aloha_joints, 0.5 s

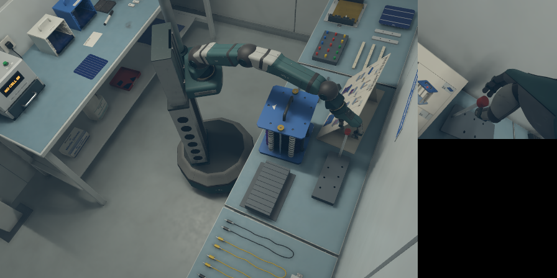R joints 41 56 42 46 0, 653 -493 262, 0 0 -100, 76 -65 0, 37, tips 15 21 124, 24 73 125, 6 73 125. Torso joints 636. Base. Camera 226 -1247 1564, -10 52 -85, 99 -6 -16
[0.713, 0.971, 0.732, 0.794, -0.002, 0.39, 0.015, 0.021, 0.124, 0.024, 0.073, 0.125, 0.006, 0.073, 0.125, 0.636, 0.000, 0.000, 0.000]

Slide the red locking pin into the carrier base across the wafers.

[0.713, 0.974, 0.738, 0.785, -0.002, 0.29, 0.015, 0.026, 0.124, 0.024, 0.069, 0.125, 0.006, 0.068, 0.125, 0.636, 0.000, 0.000, 0.000]
